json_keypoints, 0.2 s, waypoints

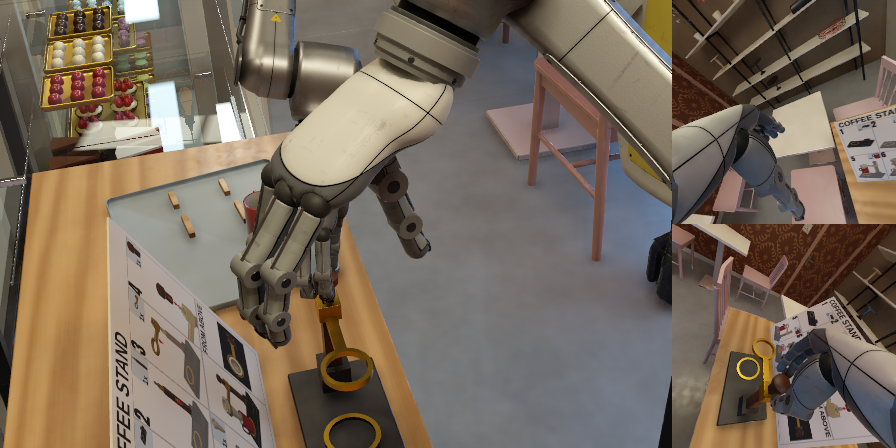R 474 -245 196, 0 0 -100, 77 64 0, 35, tips 14 25 133, 26 76 135, 7 76 135, -11 43 71. L 663 93 506, 0 0 -100, -100 0 0, 104, tips 9 10 133, 25 -112 135, 7 -113 135, -11 -113 131. Base. Camera 921 519 899, -42 -69 -58, -83 56 -7
{"right": {"points": [474.6, -244.8, 315.9, 453.4, -262.3, 195.9, 495.6, -226.9, 195.9], "thumb": [14.4, 25.0, 133.4], "index": [25.5, 76.1, 135.1], "middle": [6.9, 76.4, 134.9], "ring": [-10.9, 43.4, 70.6]}, "left": {"points": [663.4, 93.0, 625.6, 601.3, 93.3, 505.7, 725.0, 93.3, 505.5], "thumb": [8.8, 9.9, 133.1], "index": [24.9, -112.5, 134.8], "middle": [6.5, -112.5, 135.3], "ring": [-11.3, -113.2, 131.3]}, "base": [0.0, 0.0, 0.000]}

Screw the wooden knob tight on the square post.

{"right": {"points": [474.6, -244.8, 315.9, 455.7, -260.3, 195.9, 493.2, -228.9, 195.9], "thumb": [14.4, 28.0, 134.4], "index": [25.5, 72.1, 136.1], "middle": [7.3, 73.0, 135.8], "ring": [-10.9, 43.4, 71.0]}, "left": {"points": [663.6, 93.2, 625.5, 601.5, 93.4, 505.6, 725.2, 93.4, 505.4]}}
